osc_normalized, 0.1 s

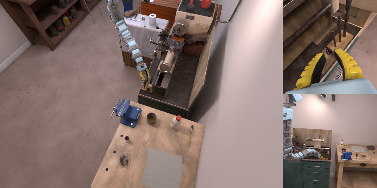R 691 -27 -7, 71 -3 -70, -4 -100 0, 27. Base. Camera 1372 -533 1117, -43 29 -86, 55 83 0

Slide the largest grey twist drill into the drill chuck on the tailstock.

[-0.033, 0.000, 0.048, -0.005, -0.016, -0.029, 0.44, 0.000, 0.000, 0.000]
